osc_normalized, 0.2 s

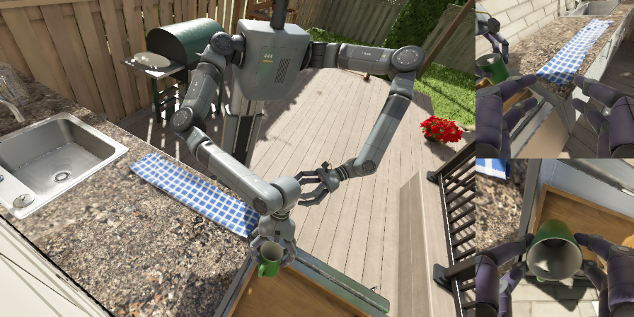R 769 -168 125, 30 0 -95, 41 90 12, 61, tips 23 -41 176, 22 40 175, -22 38 175, -22 -39 175. L 554 25 154, 0 -88 -47, -97 13 -23, 60, tips 22 40 176, 22 -39 176, -22 -40 176, -22 39 176. Camera 1010 -460 864, -66 28 -69, 26 96 14

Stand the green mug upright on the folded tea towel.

[-0.260, -0.135, 0.003, 0.000, 0.000, 0.000, 0.39, 0.000, 0.000, 0.000, 0.000, 0.000, 0.000, 0.000, 0.000, 0.000, 0.000, 0.000, 0.000, 0.000, 0.000, 0.000, 0.000, 0.000, 0.000, 0.21, 0.000, 0.000, 0.000, 0.000, 0.000, 0.000, 0.000, 0.000, 0.000, 0.000, 0.000, 0.000]
